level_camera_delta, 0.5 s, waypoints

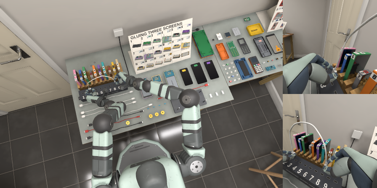R -134 1097 379, -62 77 -18, -28 0 96, 1, tips 13 30 104, 13 51 105, 6 37 55, -8 35 49. L -300 1141 337, -29 50 82, 95 5 30, 5, tips 13 -27 104, 13 -51 105, 6 -38 53, -8 -36 47. Base. Camera 1253, 2 96 26, 100 -2 0

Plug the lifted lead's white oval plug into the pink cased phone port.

R498499504500500500499t500505498i501495499m500500500r500500500 L500514500500500500495t501491497i501509497m500500500r500500500 B500500500
